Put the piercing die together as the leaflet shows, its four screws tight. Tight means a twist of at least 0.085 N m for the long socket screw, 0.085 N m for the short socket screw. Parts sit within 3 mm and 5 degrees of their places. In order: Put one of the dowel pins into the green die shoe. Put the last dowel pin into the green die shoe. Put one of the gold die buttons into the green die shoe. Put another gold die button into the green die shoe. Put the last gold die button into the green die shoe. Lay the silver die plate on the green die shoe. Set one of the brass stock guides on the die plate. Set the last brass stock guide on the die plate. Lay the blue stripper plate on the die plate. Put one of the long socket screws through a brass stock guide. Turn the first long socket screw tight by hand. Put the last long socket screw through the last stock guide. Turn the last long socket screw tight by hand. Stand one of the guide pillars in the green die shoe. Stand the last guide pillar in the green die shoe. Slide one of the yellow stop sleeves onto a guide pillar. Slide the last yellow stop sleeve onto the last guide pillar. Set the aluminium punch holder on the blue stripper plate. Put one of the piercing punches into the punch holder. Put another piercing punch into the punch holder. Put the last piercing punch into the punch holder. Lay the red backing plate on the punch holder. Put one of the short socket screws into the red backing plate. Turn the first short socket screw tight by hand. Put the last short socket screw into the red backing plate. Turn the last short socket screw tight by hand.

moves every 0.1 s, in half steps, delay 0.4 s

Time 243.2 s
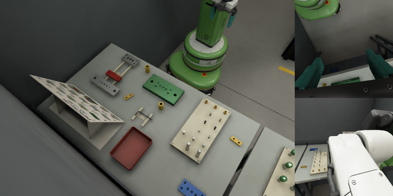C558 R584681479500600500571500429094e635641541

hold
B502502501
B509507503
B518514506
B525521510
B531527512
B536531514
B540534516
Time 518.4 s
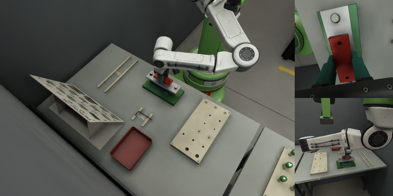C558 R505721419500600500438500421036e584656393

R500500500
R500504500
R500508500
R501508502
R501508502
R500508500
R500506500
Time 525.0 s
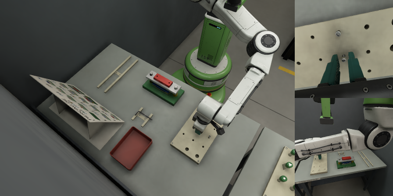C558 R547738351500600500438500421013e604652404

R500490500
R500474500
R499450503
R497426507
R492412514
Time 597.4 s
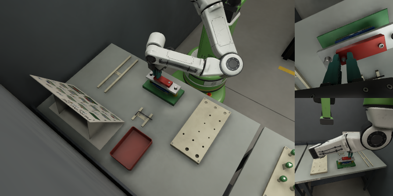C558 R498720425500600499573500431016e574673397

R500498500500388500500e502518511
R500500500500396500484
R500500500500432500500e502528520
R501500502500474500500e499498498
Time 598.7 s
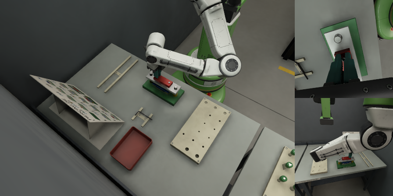C558 R498720425500600500570500572009e575677400

R500500500500614500500
R500500500500614500500e486436464
R500500500500612500500
R500500500500610500500
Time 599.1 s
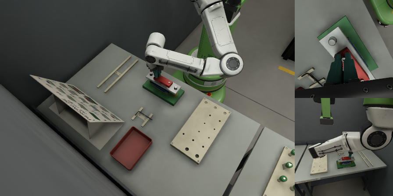C558 R498720425500600500593500536009e574672396

R500500500500612500500e482440474
R500500500500612500500
R500500500500612500500
R500500500500612500500e473442481
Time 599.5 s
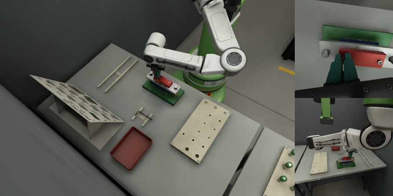C558 R498720425500600500584500446009e571656388

R502500499498612501500
R502500499498612501500e483464491
R502500499497606499500e491486496
R502500499499580498500
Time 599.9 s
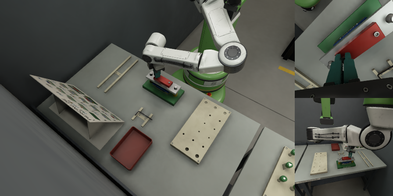C558 R497720425500600501527501404009e568646384

R501500497499552498500
R501500497500538500500e503502501
R501500497500536500500e510520505
R501500497498536501500
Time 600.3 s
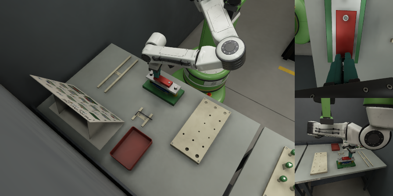C558 R497720425500600500451500413009e564638382

R501500497497540499500
R501500497497564499500e497500499
R501500497500592500500e501502502
R501500497500606500500e503502501
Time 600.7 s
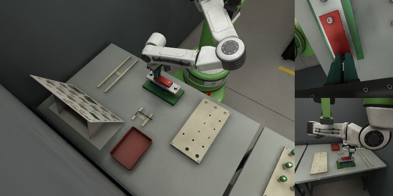C558 R497720425500600501427500432008e564638382

R499500498498610501500e503504501
R499500498498612501500e500502500
R499500498498610501500e504508502
R499500498500584500500e505508501
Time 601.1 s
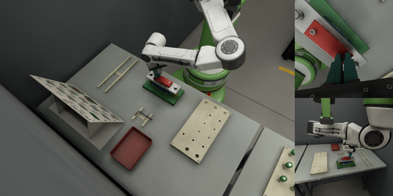C558 R498720425500600501402500480008e564638382

R499500498500554500500
R499500498498540501500
R499500498498536501500
R499500498500536500500e500500500
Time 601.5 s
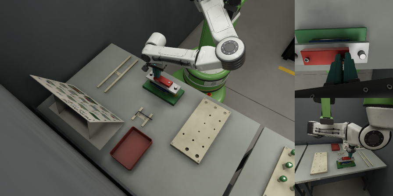C558 R498720425500600500417500556008e564638382

R499500498500538500500e509516504
R499500498498560501500e503504501
R499500498498586501510e500500500
R499500498500570500508e503504501
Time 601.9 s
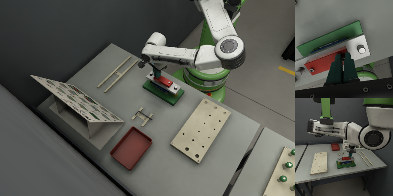C558 R498720425500600500441500581008e563637381

R499500498500530500500
hold
R498500501500498500500
R499498503500462500500
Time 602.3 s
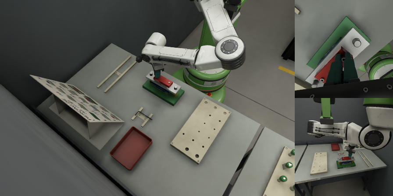C558 R498720425500600500486500599008e564638382

R501498502500418500500
R502500499500394500500
R500500500500390500500
R500500500498390501500e525562522
